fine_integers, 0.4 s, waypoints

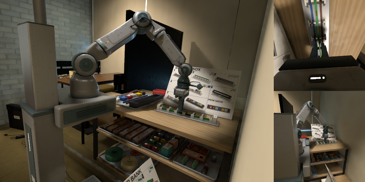R 443 -365 38, 0 1 -100, -99 -16 0, 12. Base. Camera -367 -729 323, 74 64 -22, 66 -75 5
44291,-36479,3786,-23838,20363,117,1202,0,0,0

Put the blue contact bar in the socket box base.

44379,-35068,8786,-23843,20347,134,1202,-2,0,-1
